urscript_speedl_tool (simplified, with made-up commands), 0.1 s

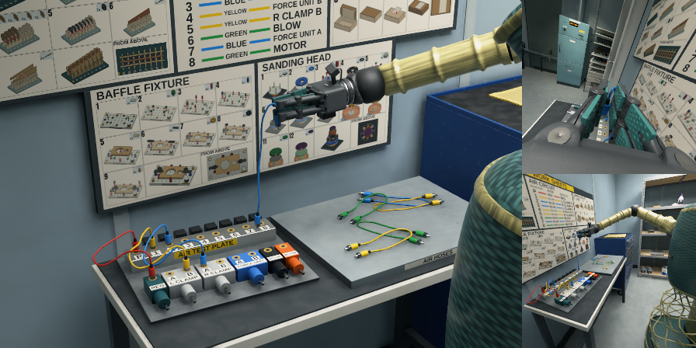R 38 566 1632, -91 9 -41, -42 1 91, 12. Base. Camera 931, -1 41 91, 100 2 0

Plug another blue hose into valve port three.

speedl(in_tool([0.000, 0.000, 0.000, 0.00, 0.00, 0.00]), a=5)
rq_move(255)
set_base([0.000, 0.000, 0.00])
